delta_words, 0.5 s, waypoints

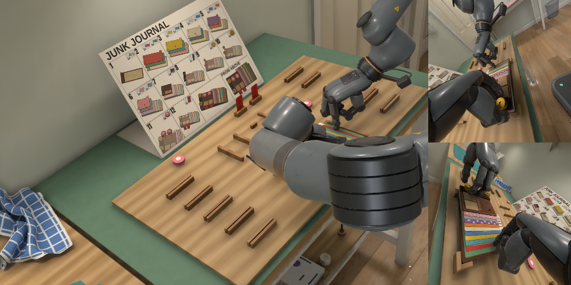R 196 735 975, -16 99 -1, -98 -16 -11, 0, tips 23 42 81, 24 49 124, 6 43 75, -13 40 67. L 114 711 802, 1 100 -1, -35 0 -94, 37, tips 17 -20 123, 26 -74 124, 6 -74 125, -13 -41 67. Base. Camera 1581, -9 61 79, 99 14 0

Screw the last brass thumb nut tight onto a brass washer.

R left 1 tipaway 0t500502499i500502500m500500500r500500501 L right 1 away 1 ccw 2 close 13t500494500i500505500m500506500r500500500 B500500501
